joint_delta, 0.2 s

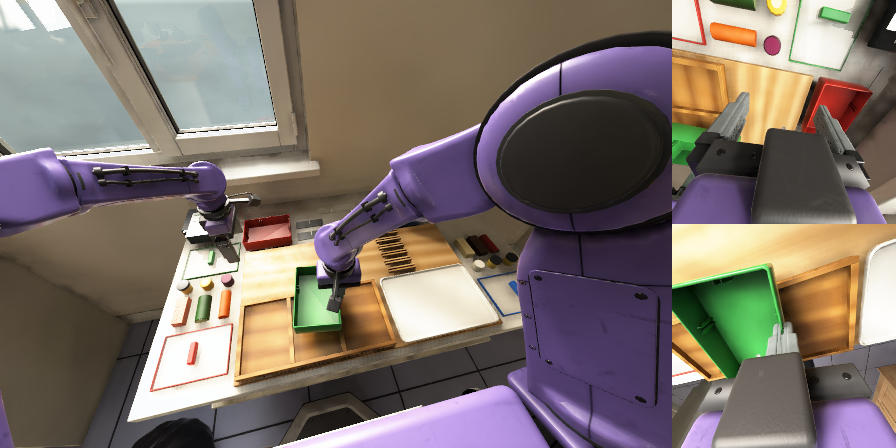R joints 153 -10 27 121 2 -36 50, 384 -76 95, 0 0 -100, -13 -99 0, 2. L joints 135 9 20 86 -8 -64 130, 565 179 143, 1 -1 -100, 100 0 1, 94. Torso joints 720. Base. Camera 127 -16 636, 67 -14 -73, -21 -98 0

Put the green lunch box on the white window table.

R436494396369586424616498 L576547478597477510496500 B500500500
